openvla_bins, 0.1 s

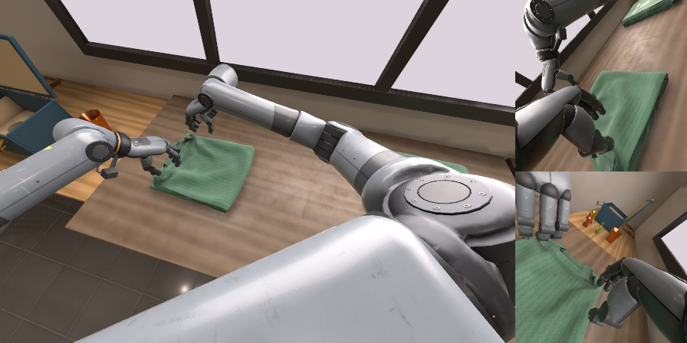R -205 -159 695, 0 53 85, -96 -23 14, 44, tips 17 17 124, 26 77 125, 6 77 124, -15 77 121. L -289 -15 593, -1 53 85, -76 55 -35, 43, tips 17 -17 123, 26 -77 125, 6 -77 124, -15 -77 121. Base. Head -22 58. Camera 615, 0 -53 -85

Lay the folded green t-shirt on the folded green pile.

135 129 128 128 128 128 117 128 128 128 128 128 128 128 128 128 128 128 128 132 129 127 127 120 116 116 128 128 128 128 128 128 128 128 128 128 128 128 128 128 128 128 128
